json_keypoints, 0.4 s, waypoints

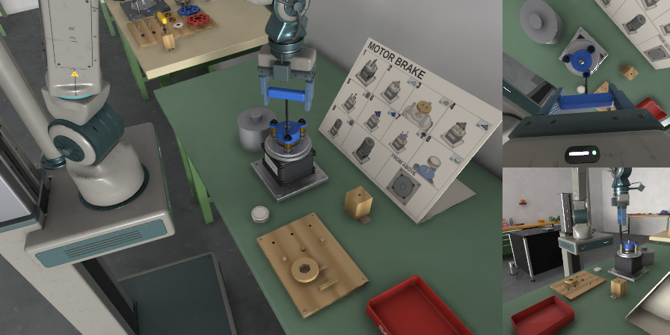R 483 -31 270, 0 1 -100, 81 -58 0, 84. Base. Camera 247 -672 737, 15 70 -70, 95 -29 -8
{"arm": {"points": [483.1, -32.3, 389.8, 441.1, -0.6, 270.1, 525.5, -61.5, 269.6]}, "base": [0.0, 0.0, 0.000]}

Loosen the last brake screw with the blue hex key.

{"arm": {"points": [484.5, -31.0, 390.6, 483.2, 17.2, 271.0, 484.5, -76.9, 270.1]}}
